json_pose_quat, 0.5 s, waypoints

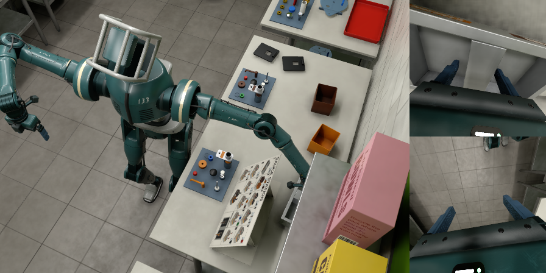R 339 -341 398, 0 0 -100, 0 100 0, 110. L 158 802 47, 3 15 -99, -98 19 0, 82. Base. Camera 884 563 1679, -49 -16 -86, -29 96 -2
{"right": {"position": [0.339, -0.341, 0.398], "rotation": [0.000, 0.000, 1.000, 0.000], "gripper": 0.110}, "left": {"position": [0.158, 0.802, 0.047], "rotation": [0.060, -0.633, 0.770, 0.047], "gripper": 0.082}, "base": [0.000, 0.000, 0.000]}

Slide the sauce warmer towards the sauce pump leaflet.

{"left": {"position": [0.158, 0.802, 0.048], "gripper": 0.028}}
